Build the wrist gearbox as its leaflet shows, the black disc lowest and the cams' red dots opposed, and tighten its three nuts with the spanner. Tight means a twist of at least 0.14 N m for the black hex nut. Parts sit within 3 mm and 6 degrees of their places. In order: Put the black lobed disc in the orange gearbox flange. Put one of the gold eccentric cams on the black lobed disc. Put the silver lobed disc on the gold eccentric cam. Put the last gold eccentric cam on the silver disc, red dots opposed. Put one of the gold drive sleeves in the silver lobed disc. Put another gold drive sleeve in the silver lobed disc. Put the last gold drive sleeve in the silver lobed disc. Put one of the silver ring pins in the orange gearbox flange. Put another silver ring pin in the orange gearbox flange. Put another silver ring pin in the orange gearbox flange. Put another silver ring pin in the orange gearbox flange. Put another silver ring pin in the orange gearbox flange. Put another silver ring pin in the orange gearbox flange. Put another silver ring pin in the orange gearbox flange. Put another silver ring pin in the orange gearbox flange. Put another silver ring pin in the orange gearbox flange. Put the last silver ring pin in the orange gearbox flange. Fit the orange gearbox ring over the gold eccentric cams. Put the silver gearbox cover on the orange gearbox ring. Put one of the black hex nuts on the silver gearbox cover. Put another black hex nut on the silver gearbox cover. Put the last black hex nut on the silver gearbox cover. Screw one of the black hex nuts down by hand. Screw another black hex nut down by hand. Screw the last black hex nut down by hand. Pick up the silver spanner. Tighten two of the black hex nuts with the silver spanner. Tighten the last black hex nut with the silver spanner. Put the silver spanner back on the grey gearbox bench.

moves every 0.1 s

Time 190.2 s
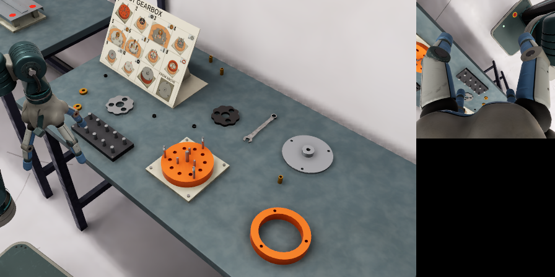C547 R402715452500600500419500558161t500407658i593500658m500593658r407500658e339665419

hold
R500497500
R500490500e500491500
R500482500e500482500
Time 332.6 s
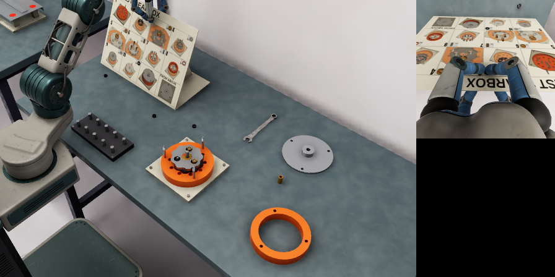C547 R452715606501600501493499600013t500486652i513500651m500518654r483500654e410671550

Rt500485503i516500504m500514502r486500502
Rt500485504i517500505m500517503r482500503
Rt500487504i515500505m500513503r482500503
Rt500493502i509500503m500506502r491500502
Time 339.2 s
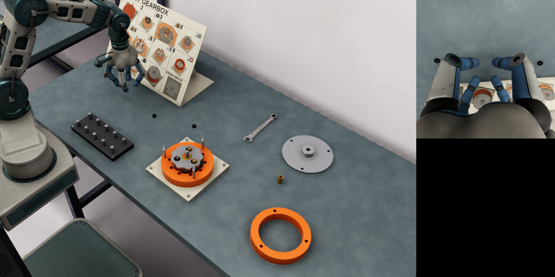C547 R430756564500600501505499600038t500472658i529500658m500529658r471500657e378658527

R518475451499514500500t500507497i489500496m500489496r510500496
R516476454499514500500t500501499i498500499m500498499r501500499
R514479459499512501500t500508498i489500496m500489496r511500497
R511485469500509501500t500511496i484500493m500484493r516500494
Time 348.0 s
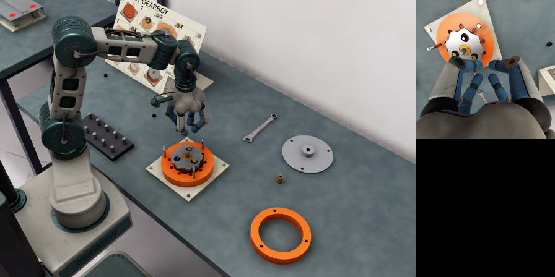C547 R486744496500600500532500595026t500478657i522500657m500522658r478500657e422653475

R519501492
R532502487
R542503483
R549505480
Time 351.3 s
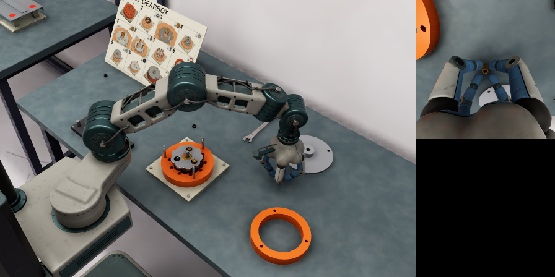C547 R557767467500600500534500594024t500479658i522500657m500522658r478500658e489680466

Rt500505500i495500500m500495500r505500500
R500500500t500505500i495500500m500495500r505500500
Rt500505500i495500500m500495500r505500500
Rt500505500i495500500m500495500r505500500
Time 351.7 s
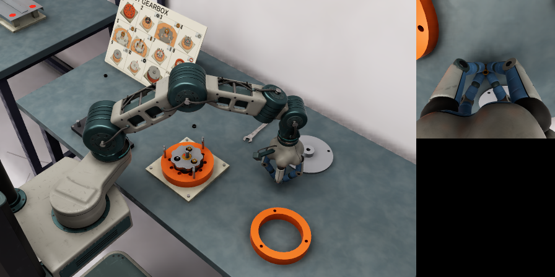C547 R558768467500600500534500594012t500485658i516500657m500516658r484500658e489680466

Rt500501500i495500500m500499500r506500500
Rt500502499i498500499m500497498r503500498
Rt500505497i494500497m500492496r507500496
Rt500508496i491500495m500488494r510500494
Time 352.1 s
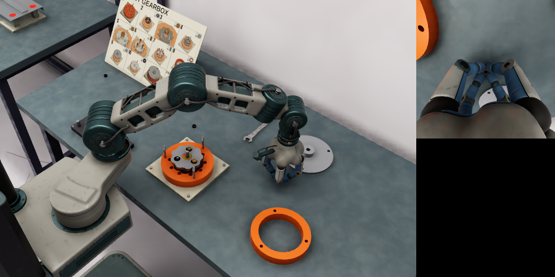C547 R558768466500600500534500594010t500486658i514500658m500515658r486500658e489680466

Ri491500495m500489495
Rt500506497
R500498500
R500490500
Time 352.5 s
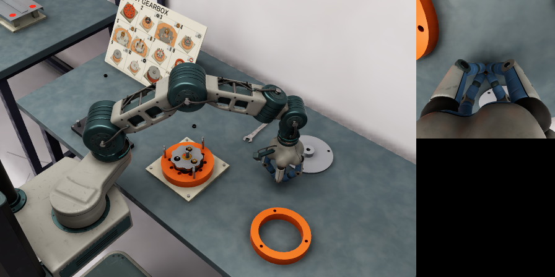C547 R558767466500600500534500594009t500487657i514500657m500514658r486500658e489680466

R499481500
R495476500
R488477501
R473482504
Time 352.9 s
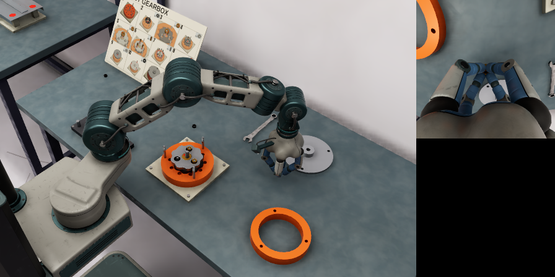C547 R555759467500600500534500594009t500487657i514500657m500514658r486500658e485676467

R459486506e462480507
R448487508e453477508
R443486508500499500500e448475507
R440486508e445474506
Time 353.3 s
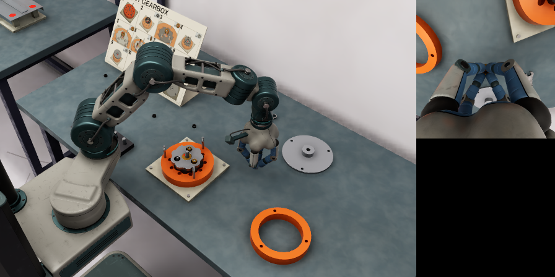C547 R535753470501600500533500594009t500487657i514500657m500514658r486500658e466666469

R439486508e445476505
R439486508e444479505
R440486508e443483502
R440486508500499501500e444485500
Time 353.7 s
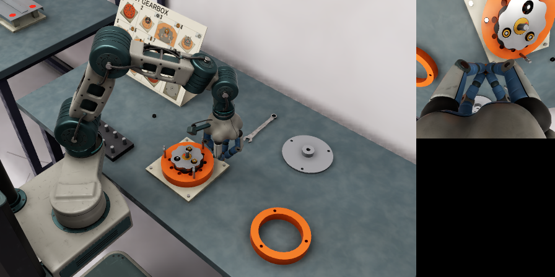C547 R510747473501600500533499594009t500487657i514500657m500514658r486500658e441656471

R440487508e444485499
R443489508
R448492508
R460501506
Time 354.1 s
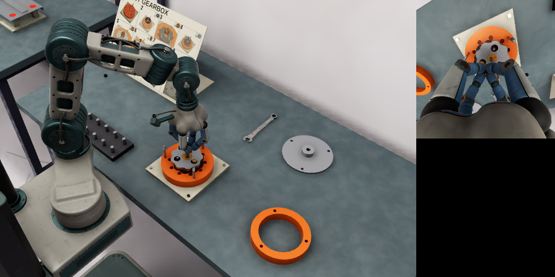C547 R486743477501600501532499595009t500487657i514500657m500514658r486500658e418651470

R473511503
R487518502
R496518501499499501500
R499511500
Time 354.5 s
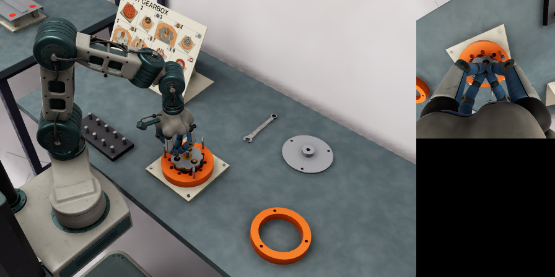C547 R478748478500600500532500595009t500487657i514500657m500514658r486500658e414651470

R500504500
hold
hold
hold
R501501500
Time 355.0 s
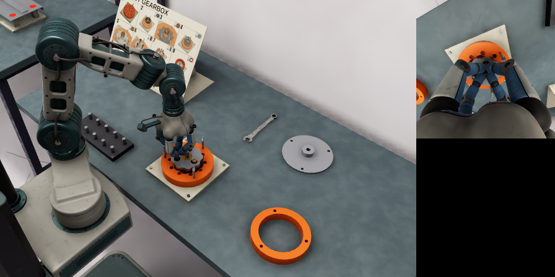C547 R478750478500600500531500595009t500487657i514500657m500514658r486500658e415651470

R501503500
R501505500
R500506500
R500506500
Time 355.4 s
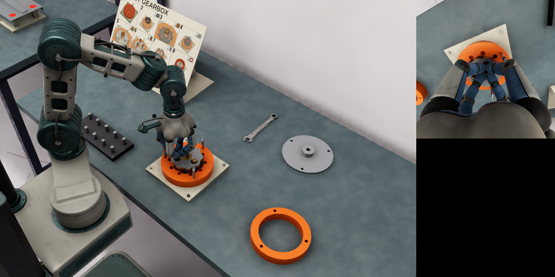C547 R479752478500600500531500595009t500487657i514500657m500514658r486500658e416651470

R500506500
R500506500
R500505500
R500505500
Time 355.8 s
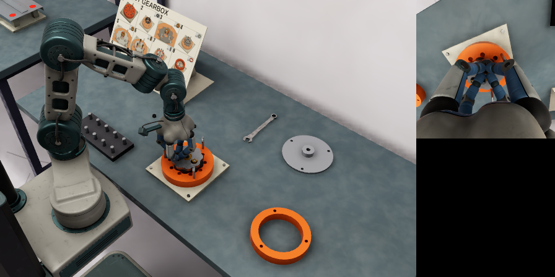C547 R479754478500600500531500595009t500487657i514500657m500514658r486500658e417651470

R500506500
R500506500
R500504500
R500502500501500500500
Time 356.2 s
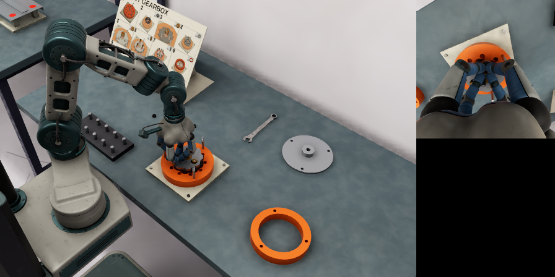C547 R479756478500600500531500595009t500487657i514500657m500514658r486500658e419652470

hold
R500500500
hold
Rt500504498i494500497m500493497r507500497
Rt500501499i498500499m500498499r502500499
Rt500499500i501500500m500501500r499500500
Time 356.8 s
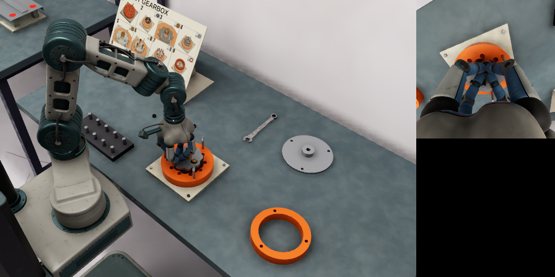C547 R479756478500600500531500595009t500486658i514500657m500514658r486500658e419652470

Rt500497500i503500500m500504500r496500500
Rt500496500i505500500m500505500r495500500
hold
Ri502500500
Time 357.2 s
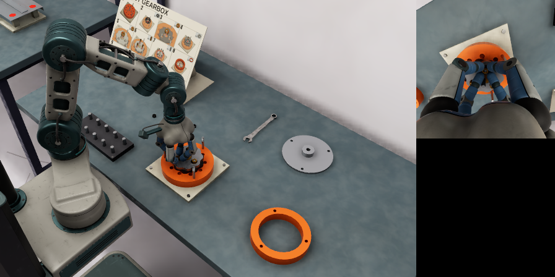C547 R478756478500600500531500595017t500482658i518500657m500518658r482500658e419652470

Rt500499500m500501500
R500498500
R500489500
R499480500t500497500i502500500m500503500r497500500
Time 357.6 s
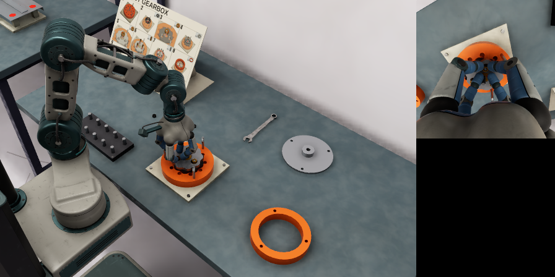C547 R479755478500600500531500595019t500481658i519500657m500519658r481500658e418651470

R495473503
R488473507500498500500m500502500
R476482515500496500500
R464494522499495501500i501500500
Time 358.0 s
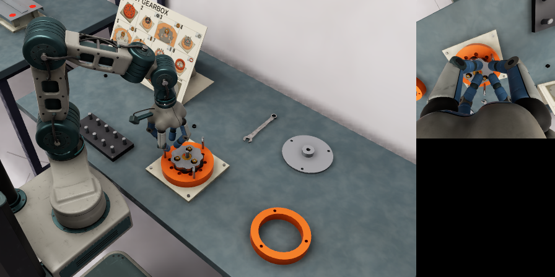C547 R471744482501600500528499596024t500479658i521500657m500522658r478500658e408650469

R455503528499493501500
R451509530500492500500
R450515531501492500500
R451519530500493501500
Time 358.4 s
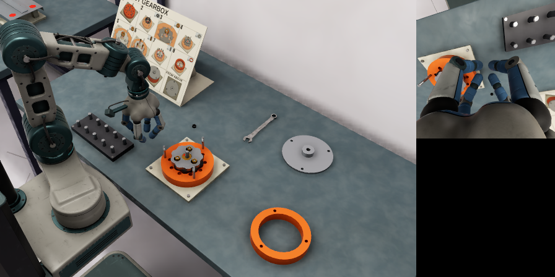C547 R453748493501600500518500598024t500479658i521500657m500522658r478500658e395649465

R455519527500493501500
R460517524501494500500
R470513517501495500500
R481509511
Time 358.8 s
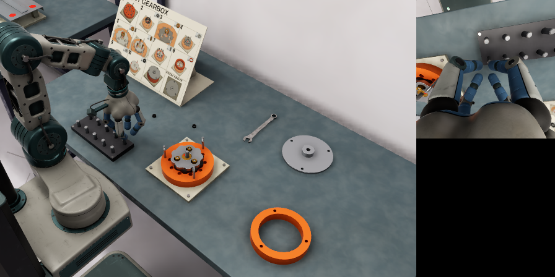C547 R435756504501600500509500600024t500479658i521500657m500522658r478500658e392649464

R492504506
R498501502
hold
hold
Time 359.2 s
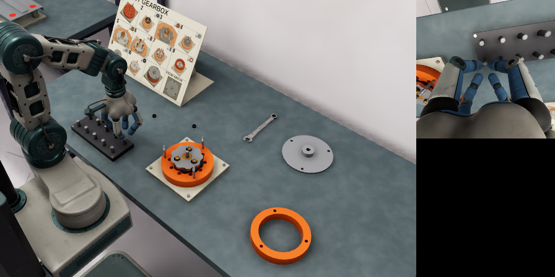C547 R434757505500600500509500600024t500479658i521500657m500522658r478500658e392649464

hold
hold
R499505498
R498510497
R498513497
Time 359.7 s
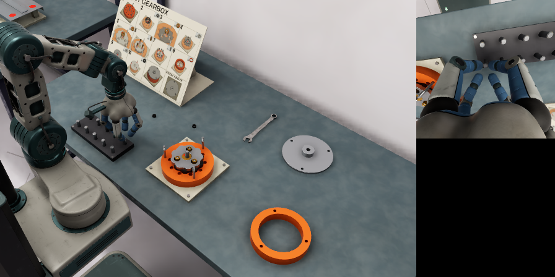C547 R434759504500600500509500600024t500479658i521500657m500522658r478500658e392650465

R499513498500499500500
R500512499
R500510500t500505500i495500500m500494500r506500500
R500506500
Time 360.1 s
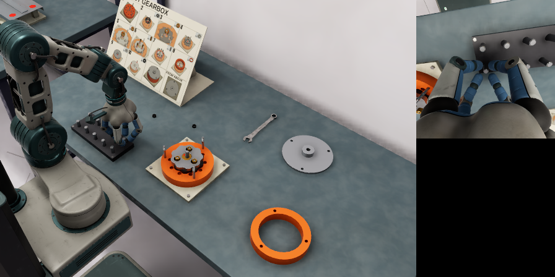C547 R434764504500600500508500600023t500479658i521500657m500521658r479500658e395650467

Rt500505500i495500500m500494500r506500500
Rt500505500i495500500m500494500r506500500
R500500500t500505500i495500500m500494500r506500500
Rt500505500i495500500m500494500r506500500
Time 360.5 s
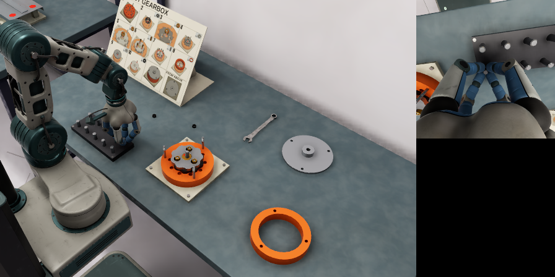C547 R434764504500600500508500600011t500485658i515500658m500515658r485500658e395650467

Rt500502499i498500499m500497498r503500498
Rt500504497i494500496m500492495r507500495
Rt500507496i489500494m500488493r512500493
Rt500509495i488500493m500486492r513500493
